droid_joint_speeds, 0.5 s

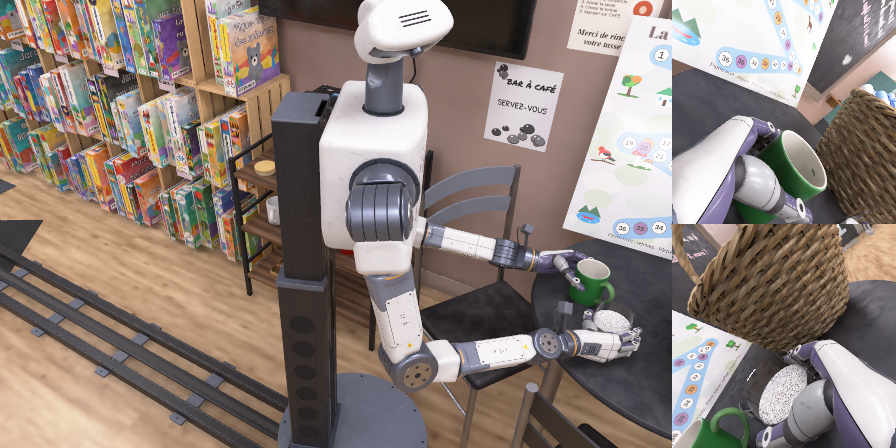R joints 9 4 -29 76 -51 -2 143, 602 23 409, 45 87 -19, 89 -45 0, 91, tips 15 -2 125, 21 105 124, 4 101 126, -13 100 122, -28 97 106. L joints -6 3 -3 87 -42 3 130, 585 173 413, 73 -67 -14, -67 -74 0, 84, tips 15 3 126, 21 -95 126, 4 -96 126, -12 -96 122, -28 -94 107. Torso joints 731. Base. Camera 130 -978 1358, -14 80 -59, 99 17 -1

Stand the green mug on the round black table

[-0.19, 0.26, -0.06, 0.43, 0.14, -0.24, 0.02, 0.00, 0.000, -0.003, -0.002, 0.000, 0.000, 0.000, 0.000, 0.000, 0.000, 0.000, 0.007, 0.000, 0.000, 0.000, 0.000, -0.27, 0.11, 0.03, 0.36, 0.08, -0.13, 0.02, 0.00, 0.000, 0.011, -0.004, 0.000, -0.002, 0.000, 0.000, 0.001, -0.001, 0.000, 0.000, 0.000, 0.000, -0.004, -0.003, 0.000, 0.000, 0.000, 0.000]
